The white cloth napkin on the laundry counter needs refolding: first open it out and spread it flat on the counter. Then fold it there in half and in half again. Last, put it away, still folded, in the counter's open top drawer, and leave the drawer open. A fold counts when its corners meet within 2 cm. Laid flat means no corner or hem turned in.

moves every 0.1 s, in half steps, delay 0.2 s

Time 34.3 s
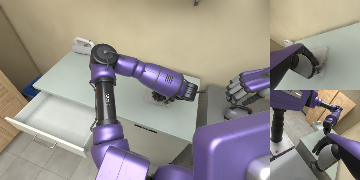C551 R662669371500600500400500500046t527546718i537618719m507618719r478619713l452622691e747647284 L567720409499600504540504408009t527437718i537401720m507401719r478400713l451397691e466609376

Lt499495500i500507500m500506500r500505500l501505500
Lt499495500i500507500m500505500r500505500l501505500
Lt500495500i500506499m500506500r500505500l500505500
Lt500494500r500504500l500504500
Lt500497499i500505498m500501499
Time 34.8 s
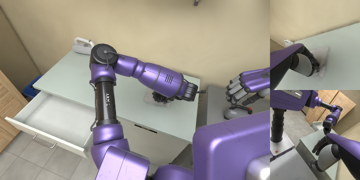C551 R662669371500600500400500500046t527546718i537618719m507618719r478619713l452622691e747647284 L567720409499600504540504408000t526431718i537408721m507410720r478408713l452405691e466609376

Lt501487496i499510497m500503498
Lt502478492i498515495m500506497
L499500498t503470489i498518493m501508496
Lt504471489
hold
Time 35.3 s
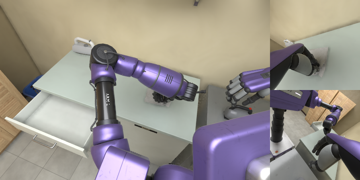C551 R662669371500600500400500500046t527546718i537618719m507618719r478619713l452622691e747647284 L567720409499600504540504408000t525430718i537410721m507412719r478412713l452408691e466609376

hold
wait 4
L501494498
L500488500
L499480502
L499476502
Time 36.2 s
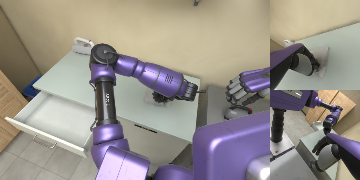C551 R662670371500600500400500500046t527546718i537618719m507618719r478619713l452622691e747647284 L567719409499600504539504408000t526429718i538410720m507412719r478412713l452408691e466609376

L498472501
L498472501e511484497
L497472503e512478495
L498472501e511484497
L498480499e512496501
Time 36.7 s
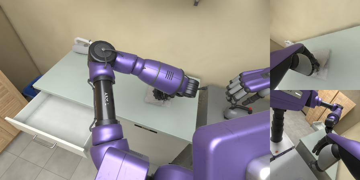C551 R662669371500600500400500500046t527546718i537618719m507618719r478619713l452622691e747647284 L566713410499600504540504408000t526429718i538410720m507412719r478412713l452408691e465604374

hold
hold
hold
hold
hold
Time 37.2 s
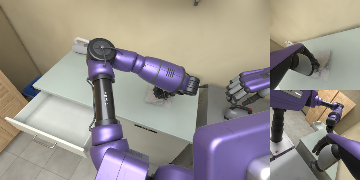C551 R662670371500600500400500500046t527546718i537618719m507618719r478619713l452622691e747647284 L566710410498600504540504408000t526429718i538410720m507412719r478412713l452408691e464601373

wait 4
R489502501500498500500 L485480500500510500500
R478506504500496500500 L470462504498520499500
R467508505500496500500 L455446506496526499500
R462508508501494498500 L446440507497530497500e408484459
R462512510501494498500 L445440509497532497500e404482452
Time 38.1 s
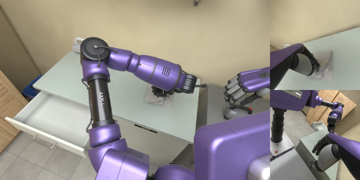C551 R659671372499600499400499498046t527546718i537618719m507618719r478619713l452622691e746647285 L562705411498600503530503405000t526429718i538410720m507412719r478412713l452408691e458599371

R455516512502494501500 L445444509497532497500e407496453
R444520513502494501500 L443454511496532499500e410520460
R438526513502494501500 L441464510498532499500e417516455
R434526514502492501500 L440472512501532498500e424508451
R434526512502492501500 L441472510501532498500
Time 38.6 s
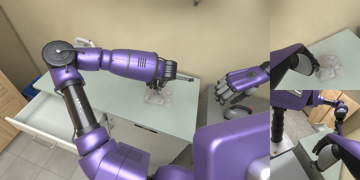C551 R647675376500600499400500492046t527546718i537618719m507618719r478619713l452622691e738649293 L548691414499600500498500400000t525428718i538410720m507412719r478412713l452408691e429596357

R432524514502492501500 L441472510501532498500
R429528515502492501500e444512536 L440476512501532498500
R429530515504492501500 L440482512501530498500
R430530511504492501500 L441486510501528498500
R429530509504492501500 L443496509501526498500
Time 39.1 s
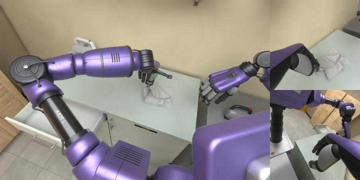C551 R629683381500600498401500484046t527546718i537618719m507618719r478619713l452622691e725651302 L532685418499600500466500406000t525428718i538410720m507412719r478412713l452408691e406603341

R427532508504492501500 L445506509501524498500
R426534510504492501500e438514528 L445512511501522498500
R428534511504492501500e436512527 L445512511500520500500
R431530509503492503500e434516527 L447512510500520500500
R434530506503492503500e437518524 L450512508500520500500
